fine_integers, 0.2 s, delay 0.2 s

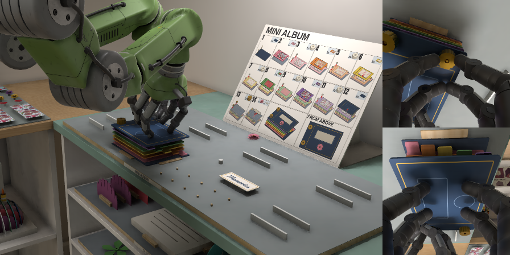R 400 62 883, 1 37 -93, -100 2 0, 36, tips 19 -26 147, 18 26 147, -18 26 147, -18 -26 147. L 441 155 880, 2 -7 -100, 96 28 -1, 15, tips 19 16 146, 18 -15 146, -18 -6 143, -18 6 143. Base. Camera -225 -936 1277, 55 77 -32, 81 -58 1
39961,6217,88327,-19978,20317,3801,3576,1862,-2573,14685,1842,2603,14678,-1842,2597,14684,-1842,-2608,14674,44074,15537,88034,18547,24657,-743,1526,1857,1603,14637,1842,-1522,14618,-1842,-637,14310,-1842,605,14323,0,0,0

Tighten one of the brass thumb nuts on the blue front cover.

39929,6203,88089,-19948,20321,3791,3678,1862,-2573,14585,1842,2729,14688,-1842,2605,14678,-1842,-2616,14669,42947,15675,87993,25888,17112,-978,45,1837,388,14222,1842,-53,14043,-1842,-112,14103,-1842,90,14119,4,4,1
